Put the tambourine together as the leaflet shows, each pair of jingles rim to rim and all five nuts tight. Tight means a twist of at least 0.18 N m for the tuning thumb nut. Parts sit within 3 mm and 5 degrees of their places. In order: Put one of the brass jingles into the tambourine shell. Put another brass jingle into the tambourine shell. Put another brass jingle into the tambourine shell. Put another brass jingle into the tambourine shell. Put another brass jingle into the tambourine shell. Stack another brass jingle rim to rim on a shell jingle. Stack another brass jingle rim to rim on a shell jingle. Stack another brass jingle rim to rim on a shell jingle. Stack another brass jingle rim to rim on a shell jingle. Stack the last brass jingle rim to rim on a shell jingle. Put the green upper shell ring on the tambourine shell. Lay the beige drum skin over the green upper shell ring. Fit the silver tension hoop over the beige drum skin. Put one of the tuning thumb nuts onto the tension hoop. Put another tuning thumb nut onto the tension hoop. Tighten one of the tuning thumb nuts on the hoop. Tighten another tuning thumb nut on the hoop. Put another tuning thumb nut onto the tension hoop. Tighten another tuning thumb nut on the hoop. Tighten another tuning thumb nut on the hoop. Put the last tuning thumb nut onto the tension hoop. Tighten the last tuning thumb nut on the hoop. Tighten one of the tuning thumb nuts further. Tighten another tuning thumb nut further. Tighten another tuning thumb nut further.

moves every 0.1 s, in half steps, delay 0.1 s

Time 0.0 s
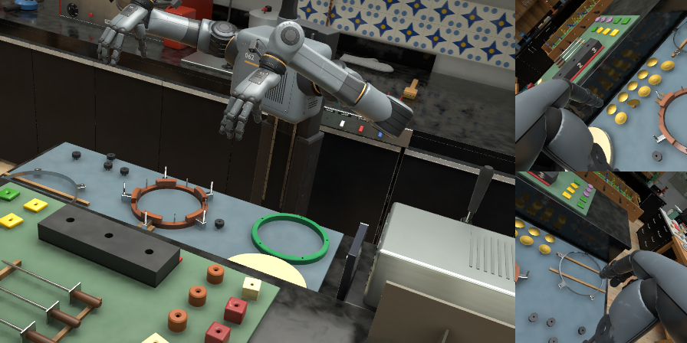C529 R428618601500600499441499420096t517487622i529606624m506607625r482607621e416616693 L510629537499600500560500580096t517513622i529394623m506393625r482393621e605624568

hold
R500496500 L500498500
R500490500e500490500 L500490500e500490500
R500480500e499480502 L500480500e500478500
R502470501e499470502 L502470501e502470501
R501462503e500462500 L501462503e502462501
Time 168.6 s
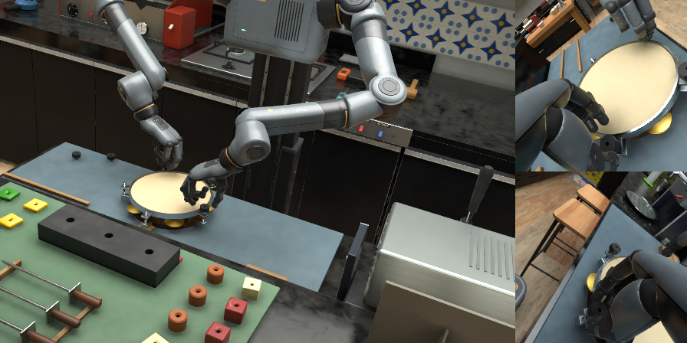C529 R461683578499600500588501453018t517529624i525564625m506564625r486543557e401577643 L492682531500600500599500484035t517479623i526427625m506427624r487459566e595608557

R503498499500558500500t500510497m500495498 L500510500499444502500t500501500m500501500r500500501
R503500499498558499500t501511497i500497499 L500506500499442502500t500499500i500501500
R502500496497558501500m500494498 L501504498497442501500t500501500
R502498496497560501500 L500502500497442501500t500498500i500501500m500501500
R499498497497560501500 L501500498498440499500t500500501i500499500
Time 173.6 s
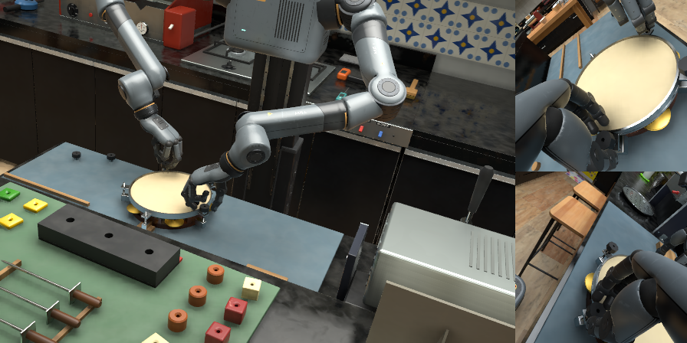C529 R461683578499600501586501449018t517529623i525564625m506563624r487540559e401579647 L493684531501600500599499488031t517477624i526429624m506430624r487460566e595609557

R503500499498558499500r500501499 L498500499499442502500
R505500498497560501500 L499502497497440501500
R506500496497574501500 L501504498498426499500
R502500496499586502500 L501502498498414499500
R499500497499598502500 L501500498496402500500
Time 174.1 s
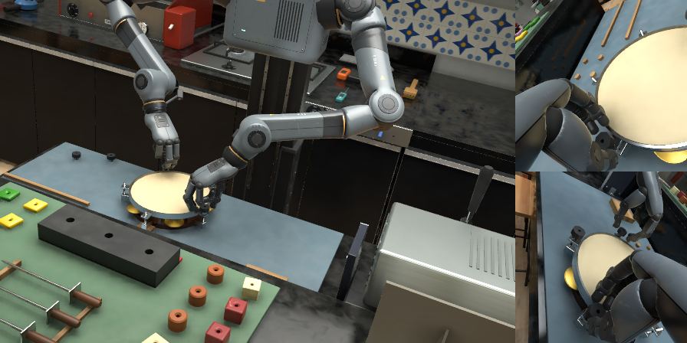C529 R461682578500600501543501410018t516528623i525563624m506563624r487542557e407596668 L492684531500600501589500546031t517477624i526429624m506430624r487460566e598623571

R497500497499610502500t503509498r500501500 L502502496496390498500t500499500
R497498497498602504500t501504499i500498499m500499499 L501502498498400499500t500495500i499506500m500505500
R497500497498578504500t500499500i500501500m500501500r500499500 L501500498496424498500t500495500i499510500
R497500497499546502500r500499500 L501502498496454498500t500495500i500505500m500505500
R499500497499520502500t500499500i500502500m500503500 L500504500499482497500t500496500i500505500m500505500
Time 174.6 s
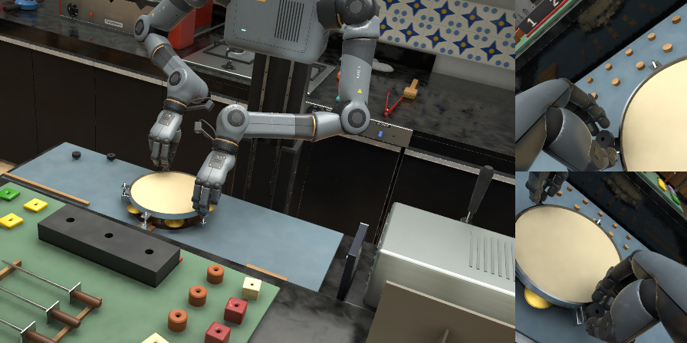C529 R461682578501600500454500411020t516527623i525564624m506563623r487542557e435625682 L492684531499600500518500598022t517473624i525436625m506434625r487460566e581638590

Rt500499500i500503500m500503500 Lt501500500i500501500m500501500
Rt501498500i500504500m500504500 Lt501496499i500503499m500501499
Rt501497499 Lt501492497i500505498m500503498r500500497
Ri500502500m500502500 Lt501490497i500506498m500505498
R502500501500494500500t500498500 L500500500500504500500r500500497
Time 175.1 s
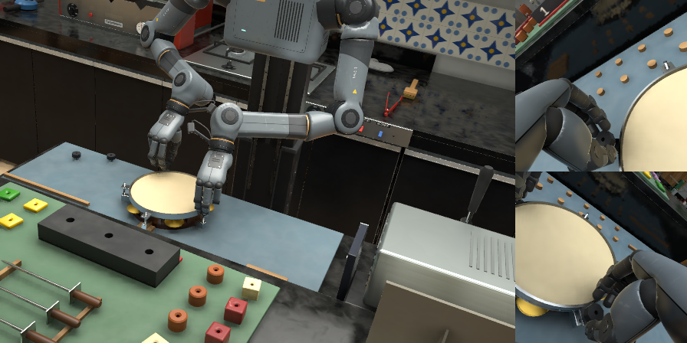C529 R460682578500600500450499414027t516524623i525568624m506567623r487542557e436626682 L492684531500600500514500599019t517471623i525436625m506435624r487460566e580638590

R504500502500474500500t500500501i500502500m500502501r500499504 L499500497500526500500t501493499i500505499m500503499r500500497
R505500502500448500500r500498506 L497502497501552498500t501495499i500504499m500502499r500500497e544484469
R505502502501416498500m500502501r500499507 L498502499501582498500t500493498r500500497
R502502501501396498500r500500506e385390457 L497502501503604499500t500492498r500500497e574452432
R496500498501398498500 L497502501502604501500t500491498i500504499m500503499
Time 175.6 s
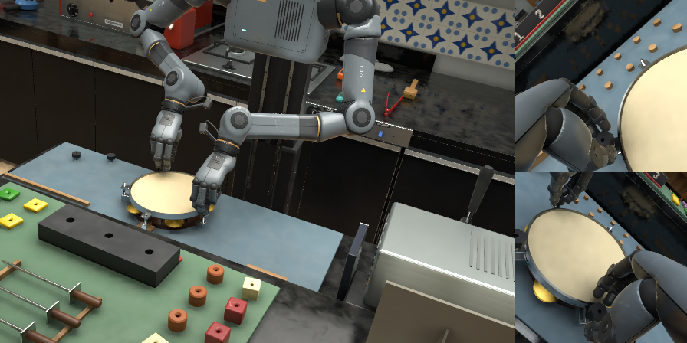C529 R462683579499600500487500401031t516523624i526570624m506570624r487540562e424616681 L492684531501600500549500587019t517471623i525437624m506436624r487460560e588635584

R496500498501408498500 L497502501502594501500t501491498m500504499r500499498
R496498500499418497500r500500501 L499502502502584501500
R493498501499430497500e459418420 L499500502504572502500r500499499
R493498501501438498500 L499500502504564502500r500499499
R493500501503440499500e481440421 L498502504503562499500
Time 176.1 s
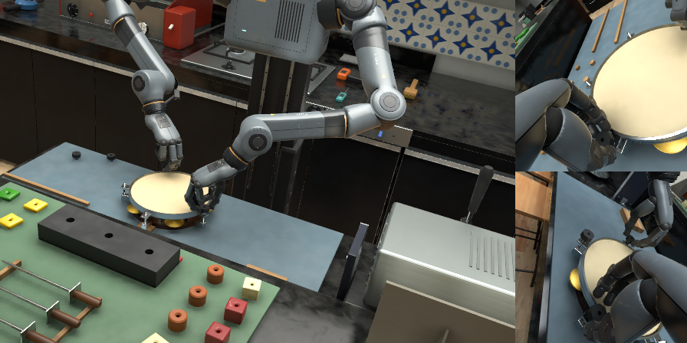C529 R462683578499600499569500428031t516523624i526570624m506570625r487540566e402586656 L493684531500600499599500515018t517472623i525438624m506436624r487459557e598614562

R493500501503440499500 L498502504503562499500
R497500501501438498500 L501502503503564499500
R500498500501436498500 L500502504502564501500
R502498501503432499500 L498500504502566501500
R502498501503416499500 L500500504503582499500
